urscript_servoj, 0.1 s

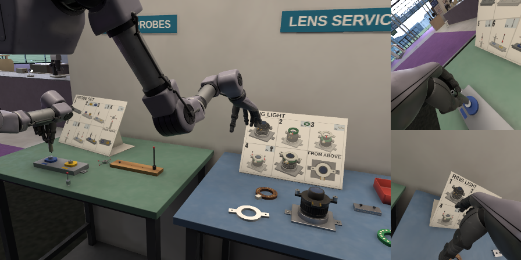R joints 18 18 88 4 -68 25, 584 -428 1120, 7 3 -100, 91 -41 5, 96, tips 15 -12 123, 26 105 124, 5 106 125, -16 106 122, -40 102 103. L joints -4 6 93 -30 -81 80, 397 408 1003, 1 0 -100, -24 -97 0, 10, tips 15 -34 124, 21 -59 125, 5 -58 125, -12 -43 56, -28 -40 51. Torso joints 716. Base. Camera -449 -623 1399, 90 34 -28, 36 -93 2
servoj([0.3150, 0.3153, 1.5340, 0.0719, -1.1923, 0.4434]) # right
rq_move(0) # right
set_thumb([0.015, -0.012, 0.123]) # right
set_index([0.026, 0.105, 0.124]) # right
set_middle([0.005, 0.106, 0.125]) # right
set_ring([-0.016, 0.106, 0.122]) # right
set_little([-0.040, 0.102, 0.103]) # right
servoj([-0.0713, 0.1052, 1.6305, -0.5287, -1.4114, 1.3957]) # left
rq_move(228) # left
set_thumb([0.015, -0.034, 0.124]) # left
set_index([0.021, -0.059, 0.125]) # left
set_middle([0.005, -0.058, 0.125]) # left
set_ring([-0.012, -0.043, 0.056]) # left
set_little([-0.028, -0.040, 0.051]) # left
set_torso([0.716])
set_base([0.000, 0.000, 0.0000])

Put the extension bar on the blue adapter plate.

servoj([0.3151, 0.3154, 1.5340, 0.0728, -1.1928, 0.4432]) # right
servoj([-0.0252, 0.0934, 1.5757, -0.5526, -1.5201, 1.5420]) # left
rq_move(255) # left
set_thumb([0.016, -0.049, 0.119]) # left
set_index([0.021, -0.050, 0.122]) # left
set_middle([0.005, -0.051, 0.121]) # left
set_little([-0.027, -0.040, 0.051]) # left
set_base([0.000, 0.000, -0.0001])
